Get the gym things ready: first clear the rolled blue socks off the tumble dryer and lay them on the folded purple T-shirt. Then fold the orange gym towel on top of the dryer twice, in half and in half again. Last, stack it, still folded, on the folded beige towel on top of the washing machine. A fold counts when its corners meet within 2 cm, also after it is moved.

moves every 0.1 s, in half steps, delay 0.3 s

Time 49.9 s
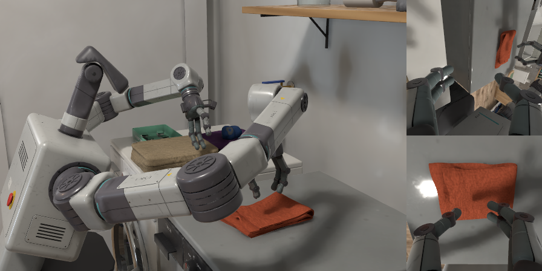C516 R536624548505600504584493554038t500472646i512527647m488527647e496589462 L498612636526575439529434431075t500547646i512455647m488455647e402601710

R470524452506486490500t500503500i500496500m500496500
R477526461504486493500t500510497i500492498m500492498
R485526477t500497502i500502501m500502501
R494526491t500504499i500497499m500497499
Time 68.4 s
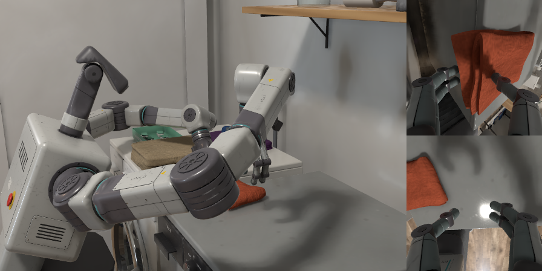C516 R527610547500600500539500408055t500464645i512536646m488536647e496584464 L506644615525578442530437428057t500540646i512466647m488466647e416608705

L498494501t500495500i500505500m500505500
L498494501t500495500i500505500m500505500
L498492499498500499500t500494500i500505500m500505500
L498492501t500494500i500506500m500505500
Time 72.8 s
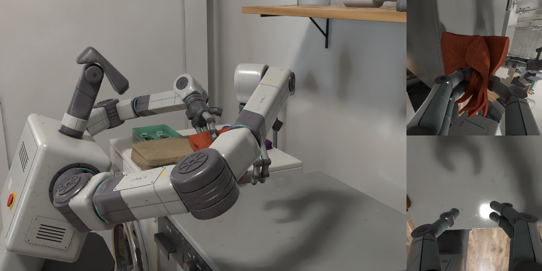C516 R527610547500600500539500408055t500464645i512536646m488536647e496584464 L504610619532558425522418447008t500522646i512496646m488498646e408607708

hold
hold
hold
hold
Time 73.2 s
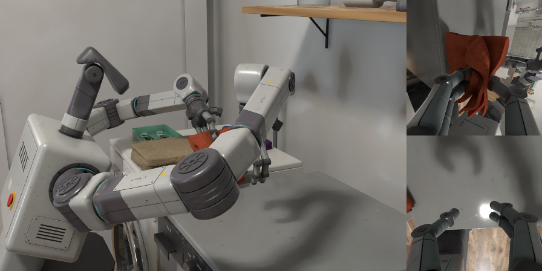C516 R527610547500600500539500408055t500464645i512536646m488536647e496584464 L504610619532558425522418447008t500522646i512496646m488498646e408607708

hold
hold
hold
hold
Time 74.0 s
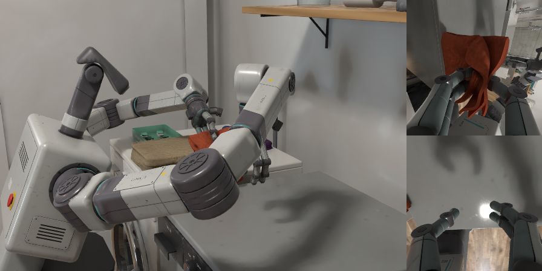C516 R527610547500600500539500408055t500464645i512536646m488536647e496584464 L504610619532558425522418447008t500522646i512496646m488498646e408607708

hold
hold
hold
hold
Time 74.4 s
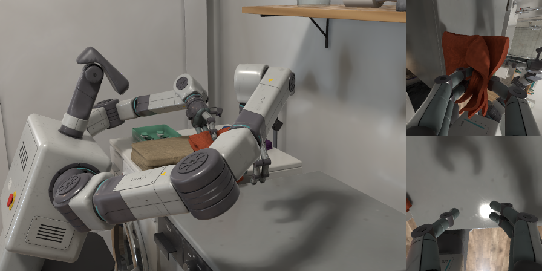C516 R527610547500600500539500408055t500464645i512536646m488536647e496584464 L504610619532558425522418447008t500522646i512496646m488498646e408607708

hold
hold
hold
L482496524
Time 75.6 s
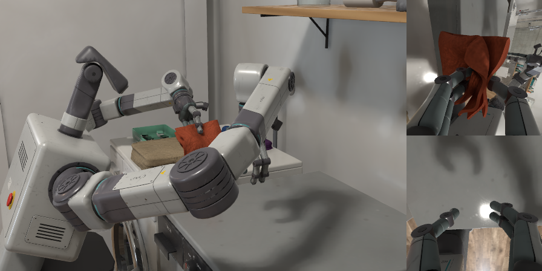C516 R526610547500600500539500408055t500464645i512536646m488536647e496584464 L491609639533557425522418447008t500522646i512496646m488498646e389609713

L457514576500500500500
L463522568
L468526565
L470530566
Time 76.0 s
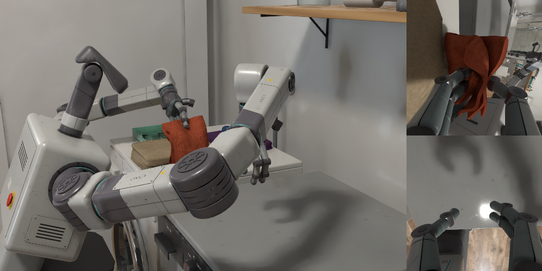C516 R527610547500600500539500408055t500464645i512536646m488536647e496584464 L479611661533557425523418448008t500522646i512496646m488498646e369610713

L470530564
L471528560
L474522555
L477512546
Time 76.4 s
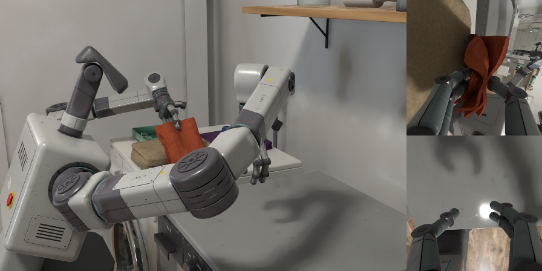C516 R527610547500600500539500408055t500464645i512536646m488536647e496584464 L473616674533557425523418448008t500522646i512496646m488498646e363611712

L480508541
L480504539
L481504536
L483502536
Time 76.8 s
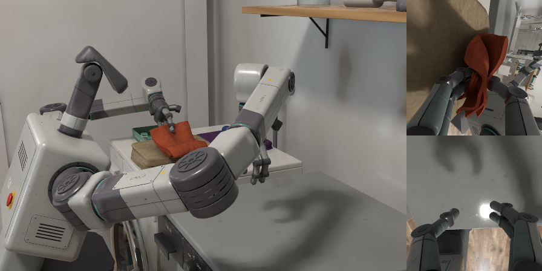C516 R526610547500600499539500408055t500464645i512536646m488536647e496584464 L467622686533557425523418448008t500522646i512496646m488498646e357611710

L484502531
L488500518
hold
L499496498502500499500
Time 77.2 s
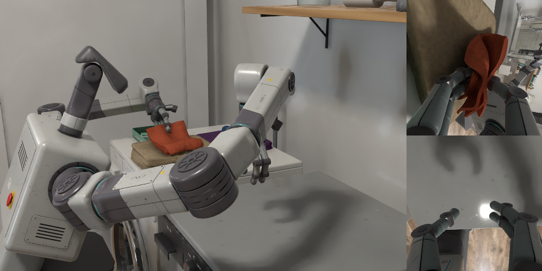C516 R526610547500600499539500408055t500464645i512536646m488536647e496584464 L464623695533557425523418448008t500522646i512496646m488498646e356611710

hold
hold
hold
hold
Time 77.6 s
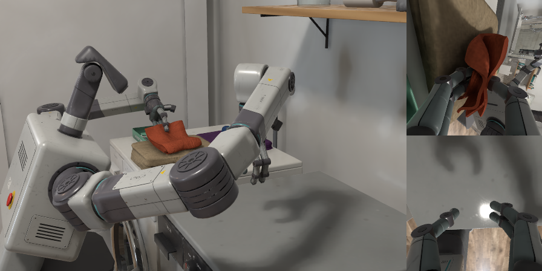C516 R527610547500600499539500408055t500464645i512536646m488536647e496584464 L462624698533557425523418448008t500522646i512496646m488498646e355611710

L499494496500500500500t500468484i500522487m500521488
L499490498t500477490i500510493m500509494
L498490499t500498497i500487499m500485500
L498492499t500513499i500477500m500471501
L499492496t500517500i500470500m500472501
L498492499t500518501i500473500m500474500
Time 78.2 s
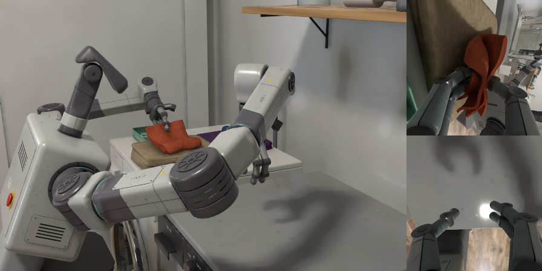C516 R527610547500600499539500408055t500464645i512536646m488536647e496584464 L462623698533557425523418448009t500522646i512494646m488497646e355611710

L492490510t500508501i500486500m500488500
L487492526t500501500i500491500m500492500
L484494533m500496500
L482492532i500499500m500499500
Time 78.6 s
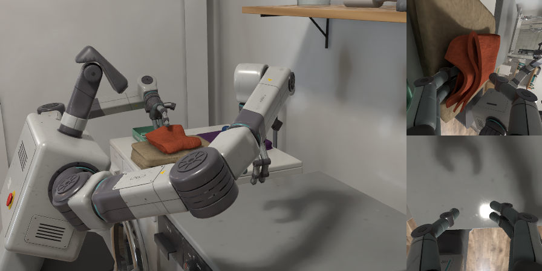C516 R526610547500600500539500408055t500464645i512536646m488536647e496584464 L462622698533557425523418448053t500538645i512467646m488467646e356610710

L482490532m500501500
L483490529i500502500m500502500
L485490529i500503500
L486488531
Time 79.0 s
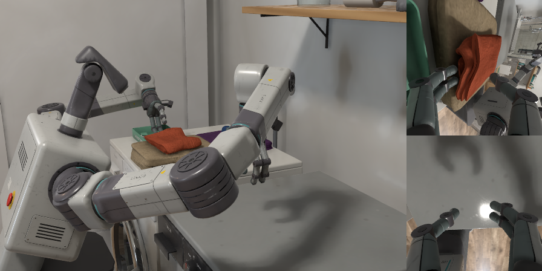C516 R527610547500600499539500408055t500464645i512536646m488536647e496584464 L458621706534557425523418448058t500537645i512462646m488463647e356610710

L485480529502500501500
L486468525507500502500
L488448518514500506500
L490428515519500509500
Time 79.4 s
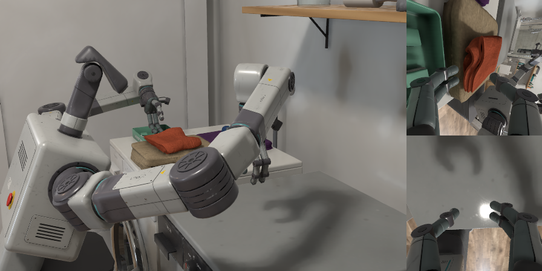C516 R527610547500600499539500408055t500464645i512536646m488536647e496584464 L456619712533557425523418448056t500537645i512464646m488464647e356610710

L491416513522498511500e551480511
L492420510521498509500e548472508
L494436508518500505500e537464506
Re502498506 L497460503512500505500e521462501
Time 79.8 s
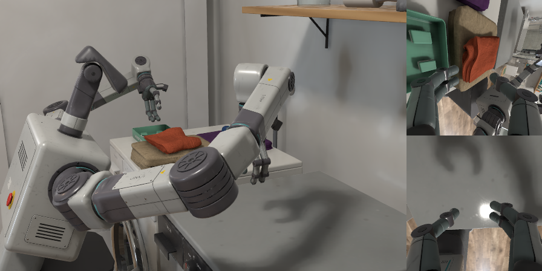C516 R526610547500600499539500408055t500464645i512536646m488536647e496584464 L453607717530566432527425439056t500537645i512464646m488464647e362610711

Re502498506 L496470501507500504500e510460497
Re502500506 L496474501507500502500e505462496
L496482501504500501500e505474496
hold
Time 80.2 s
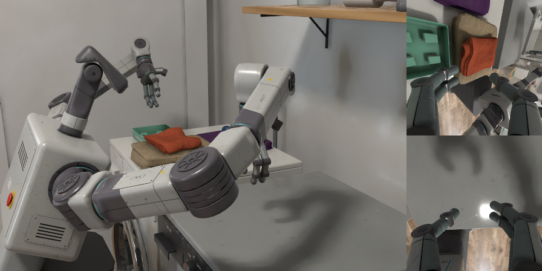C516 R526610547500600499539500408055t500464645i512536646m488536647e496583464 L452596720527576440531435431056t500537645i512464646m488464647e368601712

hold
hold
hold
hold
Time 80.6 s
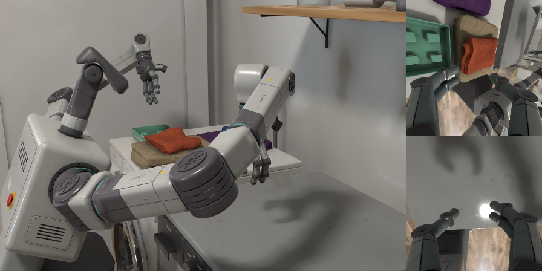C516 R526610547500600499539500408055t500464645i512536646m488536647e496583464 L452594720526577442532436430056t500537645i512464646m488464647e367598711

L499494496
L500494494
hold
L499496496
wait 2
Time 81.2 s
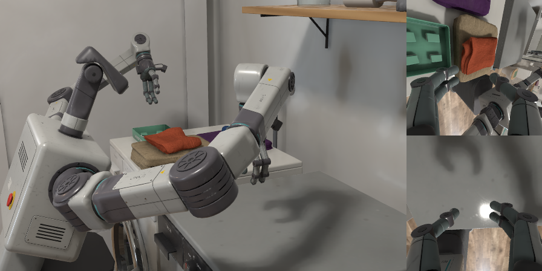C516 R526610547500600499539500408055t500464645i512536646m488536647e496583464 L452594720527577442532436430056t500537645i512464646m488464647e367598711

L490502486496488509500t500506500i500494500m500494500
L478510473493476519500t500511500i500488500m500489500
L469516463491466527500t500516500i500483500m500484500
L466518458490460532500
L463520454489456534500m500492500
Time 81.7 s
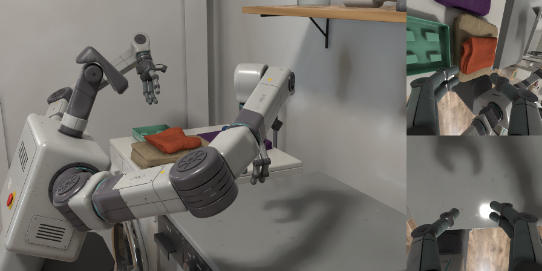C516 R527610547500600499539500408055t500464645i512536646m488536647e496583464 L451595718526577442539436433061t500540645i512462646m488462647e364599711

L463520454487456535500
L462520452487454535500
L465520454489454534500
L465522456489454534500
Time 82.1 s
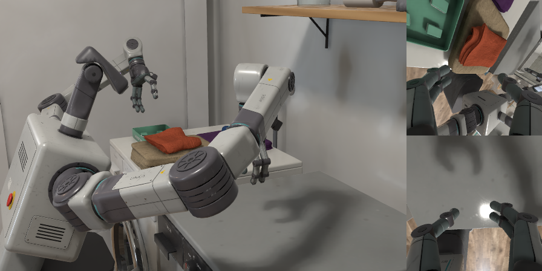C516 R526610547500600499539500408055t500464645i512536646m488536647e496583464 L445599711526578444567443451088t500553645i512448646m488448647e357604710

L465526456487454535500
L470530458487454535500
L475536461489454534500
L482542465491454534500
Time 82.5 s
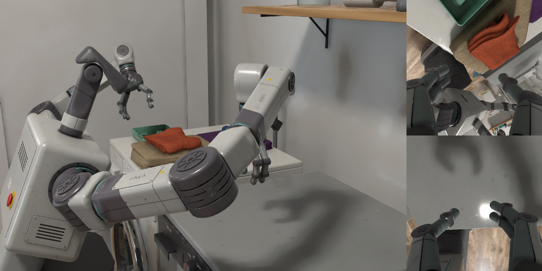C516 R526610547500600499539500408055t500464645i512536646m488536647e496583464 L436605700524580445592464488090t500554645i512447646m488447647e346612707

L486544471490458532500
L489536476490466525500
L493524483494476516500
L495512491498486509500
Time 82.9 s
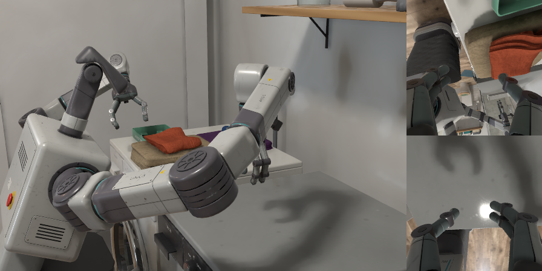C516 R526610547500600499539500408055t500464645i512536646m488536647e496583464 L432613693523581447597485519090t500554645i512447646m488447647e341616704

hold
hold
hold
hold
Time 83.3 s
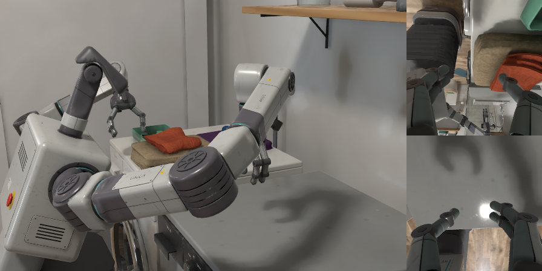C516 R527610547500600499539500408055t500464645i512536646m488536647e496583464 L430619690522582447592500538090t500554645i512447646m488447647e337618702

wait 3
L501498504496484501500
L503498510490466503500e487516489
L501498512486452502500
L502498514480442503500
L502500516476440504500
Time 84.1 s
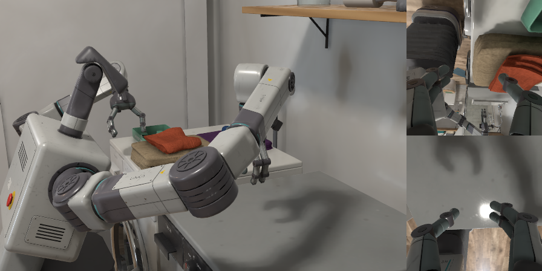C516 R527610547500600499539500408055t500464645i512536646m488536647e496583464 L430619691526581447589502546090t500554645i512447646m488447647e335620701

L504500515472440504500e467524472
L504500515469442502500e472526472
L504500515465444501500
L504502515463448500500
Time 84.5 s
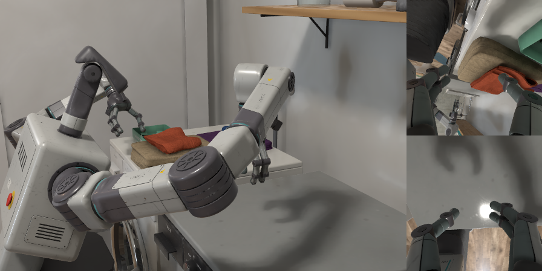C516 R526610547500600499539500408055t500464645i512536646m488536647e496583464 L432620694545574450562514577090t500554645i512447646m488447647e327625694

L502500516463452500500
L501500512466460499500e478516473
L502498508473470499500e484514479
L501498504485486498500e496508493
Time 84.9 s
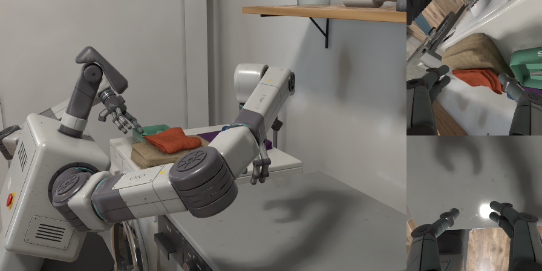C516 R526610547500600499539500408055t500464645i512536646m488536647e496583464 L434620698564562455527537589090t500554645i512447646m488447647e320629687

hold
L499496498500500500500
hold
hold
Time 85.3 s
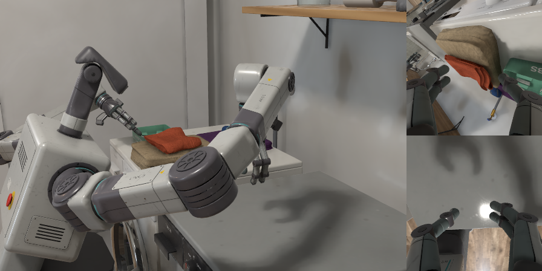C516 R526610547500600499539500408055t500464645i512536646m488536647e496584464 L434620700573554458511552585090t500554645i512447646m488447647e318631684

Li500500501
Lt500486505i500504503m500505503
Lt500462507i500517507m500517507
Lt500438501i500531509m500532509
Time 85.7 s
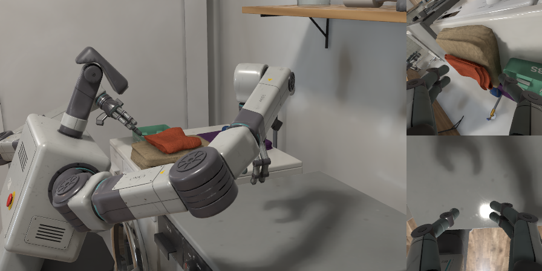C516 R526610547500600499539500408055t500464645i512536646m488536647e496584464 L434620700573554458511552585090t500554645i512447646m488447647e318631684

Lt500426485i500535507m500535506
Lt500441479i500527503
Lt500462479i500516500m500514500
Lt500483489i500508499m500508499
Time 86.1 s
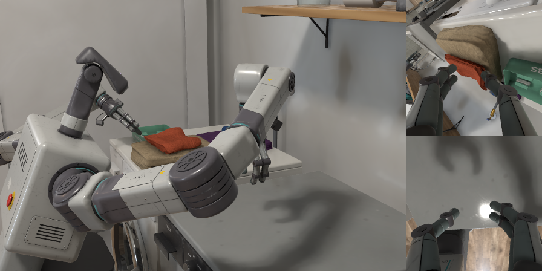C516 R527610547500600499539500408055t500464645i512536646m488536647e496584464 L434620700573554458511552585028t500510652i512464655m488465655e318631684

Lt500488492i500516495m500516495
Lt500500499i500520484m500520484
Lt500511501i500517466m500516466
Lt500520502i500509457m500512457
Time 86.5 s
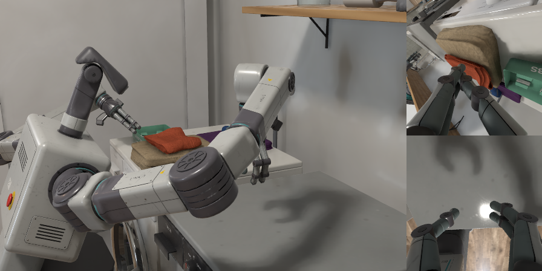C516 R527610547500600499539500408055t500464645i512536646m488536647e496584464 L434620700573554458511552585000t500478643i512475657m488476657e318631684

Lt500521502i500504466m500504464
Lt500520506m500499478
Lt500520511i500502483m500500487
Lt500519513i500501486m500501490
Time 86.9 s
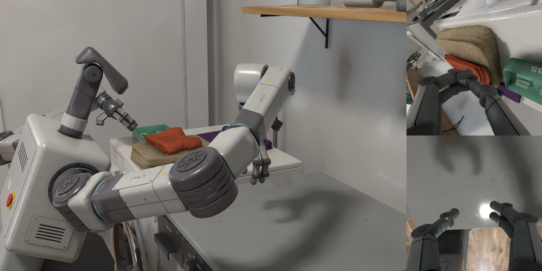C516 R527610547500600499539500408055t500464645i512536646m488536647e496584464 L434620700573554458511552585000t500475630i512487626m488487626e318631684

Lt500515510i500506502m500506500
Lt500513504i500504504m500504504
Li500492506m500492506
Lt500510502i500487507m500487507
Lt500507500i500483507m500483508
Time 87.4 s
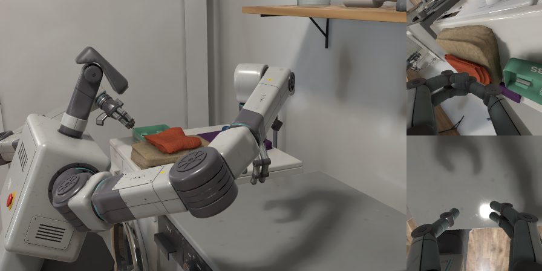C516 R527610547500600499539500408055t500464645i512536646m488536647e496584464 L434620700573554458511552585000t500474625i512485621m488485621e318631684

Lt500506500i500483507m500483507
Lt500506502i500483507m500483507
Lt500505504i500483506m500483506
Li500483506m500483506
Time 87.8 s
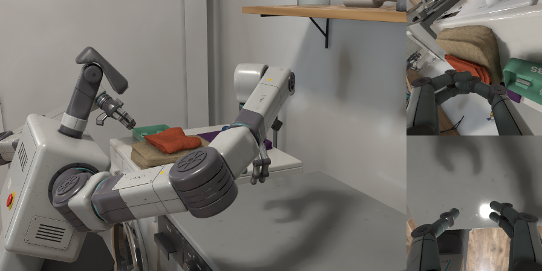C516 R527610547500600499539500408055t500464645i512536646m488536647e496584464 L434620700573554458511552585000t500480624i512487626m488488626e318631684

Li500483506m500483506
Li500483506m500483506
Lm500483506
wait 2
Lt500516511i500482508m500481508
Lt500544526i500465518m500464518
Lt500576528i500455520m500454520
Lt500589519i500449515m500450515
Li500473503
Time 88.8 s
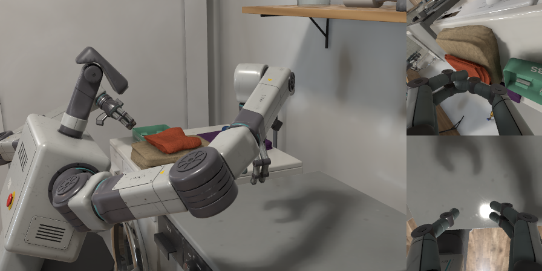C516 R527610547500600499539500408055t500464645i512536646m488536647e496584464 L434620700573554458511552585000t500480624i512483629m488483629e318631684

Lt500533493i500485499m500485499
Lt500513496i500493499
Lt500505498i500496499
L500494500498500501500t500498499i500502499m500502499
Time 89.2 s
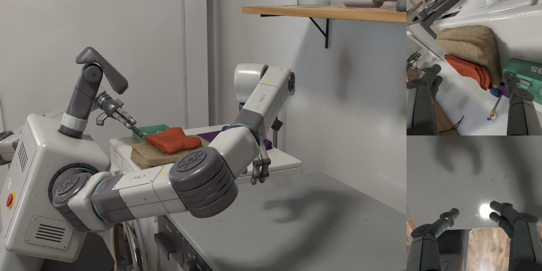C516 R527610547500600499539500408055t500464645i512536646m488536647e496584464 L434620700573554458511552585125t500571648i512429648m488429648e318631684

L506480509490506503500t500491500i500509500m500509500
L517466518481510507500t500488500i500512500m500512500
L525458524476514511500t500489500i500511500m500511500
L527460524472514510500t500492499i500511499m500510499
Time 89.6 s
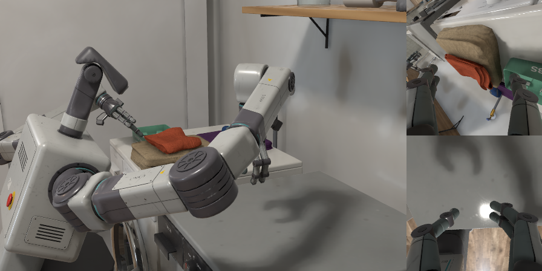C516 R526610547500600499539500408055t500464645i512536646m488536647e496584464 L435619701571553455512554583125t500572646i512429647m488430647e319630686

L531468523472514510500t500494499i500511499m500510499
L537478523474514509500t500495500i500511500m500510500
L541490520474512509500t500494500i500512500m500512500
L542500518475512509500t500493500i500513500m500512500
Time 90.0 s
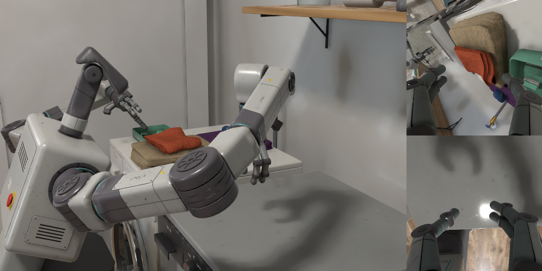C516 R527610547500600499539500408055t500464645i512536646m488536647e496584464 L440612706563549440514569571101t500560646i512443647m488442647e328623695

L542504516477512506500t500492500i500512500m500512500
L539506514479510506500t500491500i500505500m500505500
L539508512479510506500t500491500i500505500m500505500
L536508509481510505500t500491500m500504500
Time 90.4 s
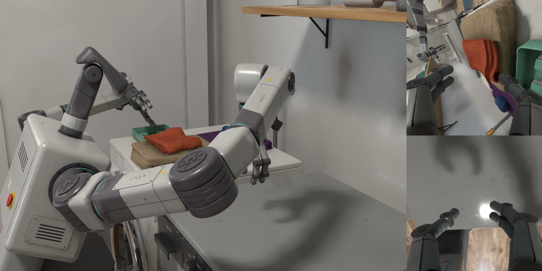C516 R527610547500600499539500408055t500464645i512536646m488536647e496584464 L450611711552538424516584553077t500552646i512458646m488457647e343615705

L528510505488506503500t500492500
L516510500i500507499m500508499
L510510497500498500500t500499500i500501500m500501500
L509510495t500495499i500503500m500503500
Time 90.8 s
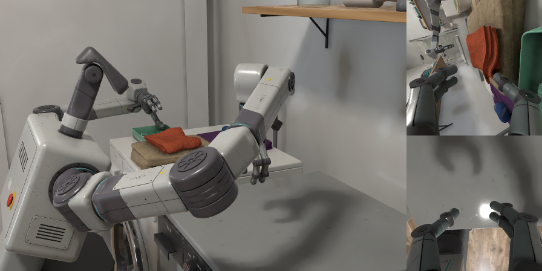C516 R527610547500600499539500408055t500464645i512536646m488536647e496584464 L457613713545529416516590540062t500542646i512463646m488462647e353612709

L509510495t500499500i500497501m500497501
L509510495t500499500m500498500
hold
Li500499500
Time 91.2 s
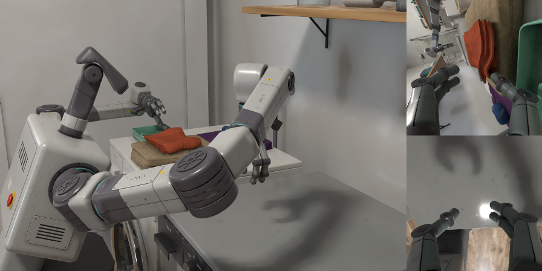C516 R526610547500600499539500408055t500464645i512536646m488536647e496584464 L460616713546529416515591540055t500538645i512466646m488466647e354611709

hold
L499496496
hold
L504500491
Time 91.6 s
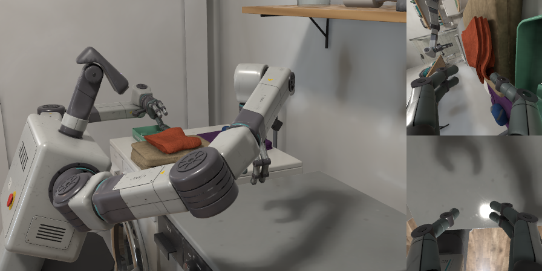C516 R527610547500600499539500408055t500464645i512536646m488536647e496584464 L461617713546529416515590540057t500538646i512463647m488464647e354611710

L507502481
L508500477
L508498477
L508496477
L508494477
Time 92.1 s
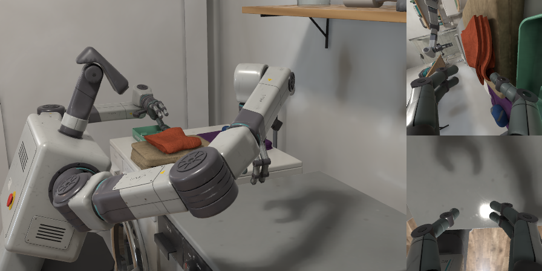C516 R527610547500600499539500408055t500464645i512536646m488536647e496584464 L462618711546529416515590540058t500538646i512463647m488463647e354612710

L509494479
L507494479
L505488486496502501500
L503482489495502504500
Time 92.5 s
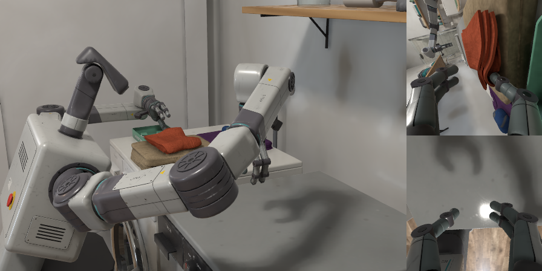C516 R526610547500600499539500408055t500464645i512536646m488536647e496584464 L464618706546529416515590540058t500538646i512463647m488463647e354612709

L502476491493502504500
L498470494490502503500
L496466495490502503500
L496466495491502505500
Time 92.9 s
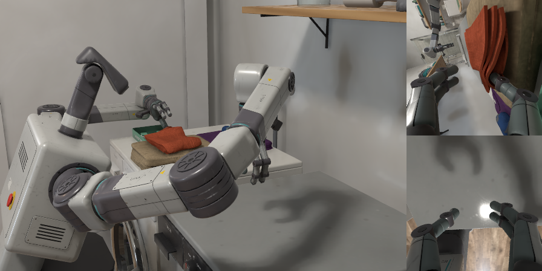C516 R527610547500600499539500408055t500464645i512536646m488536647e496584464 L465616704544528415514592537058t500538646i512463647m488463647e355611710

L494468493491502505500
L494474493491502505500
L495482495
hold
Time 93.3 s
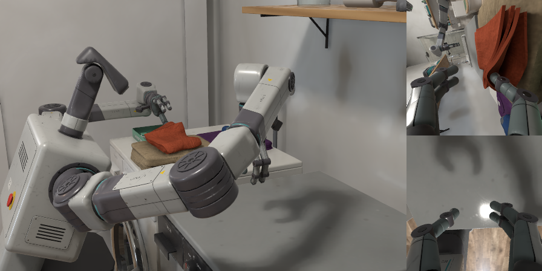C516 R526610547500600499539500408055t500464645i512536646m488536647e496584464 L465610703543523413512594531058t500538646i512463647m488463647e356611710

hold
hold
hold
hold
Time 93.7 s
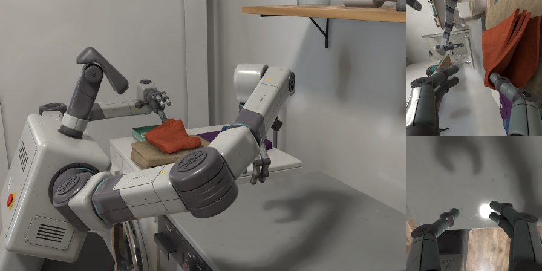C516 R527610547500600499539500408055t500464645i512536646m488536647e496584464 L464607702541521411510596527058t500538646i512463647m488463647e356611710

hold
L504504501501498498500
L510510506503498497500
L512516505505498496500
L512520505507498496500
L510520506507498496500
L509520504508498498500
L507520502508498498500
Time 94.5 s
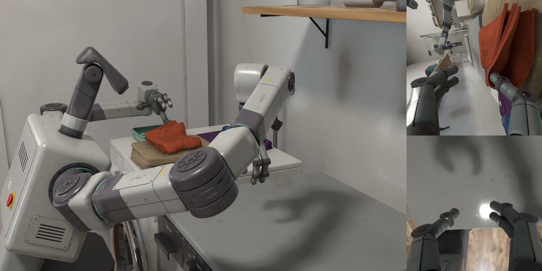C516 R527610547500600499539500408055t500464645i512536646m488536647e496584464 L466609704543522412512595529058t500538646i512463647m488463647e357611710

L504520501508498498500
L504518501508498498500
L504512501507498496500
L502508501
